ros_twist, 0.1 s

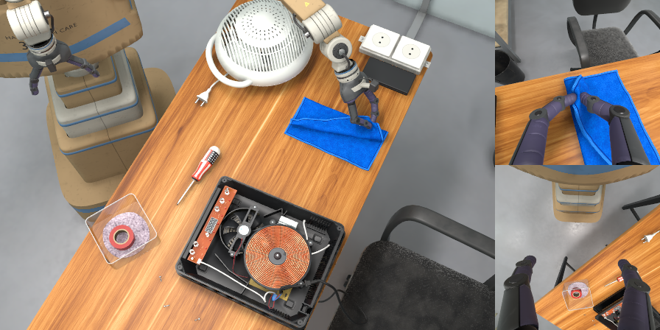R 284 5 261, 0 0 -100, 0 100 0, 126, tips 0 -74 146, 0 74 147. L 522 717 44, 60 26 -76, 51 -86 11, 1, tips 0 10 145, 0 -7 144. Camera 1157 239 1488, -39 8 -92, 30 95 -4

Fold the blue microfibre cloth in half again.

right_twist: {linear: {x: 0.000, y: 0.000, z: 0.000}, angular: {x: 0.00, y: 0.00, z: 0.00}}
right_gripper: {position: 0.126}
right_thumb: {thumb_x: 0.000, thumb_y: 0.000, thumb_z: 0.000}
right_index: {index_x: 0.000, index_y: 0.000, index_z: 0.000}
left_twist: {linear: {x: 0.094, y: -0.076, z: 0.103}, angular: {x: 0.37, y: 0.04, z: 0.45}}
left_gripper: {position: 0.000}
left_thumb: {thumb_x: 0.000, thumb_y: -0.009, thumb_z: 0.000}
left_index: {index_x: 0.000, index_y: 0.028, index_z: -0.008}
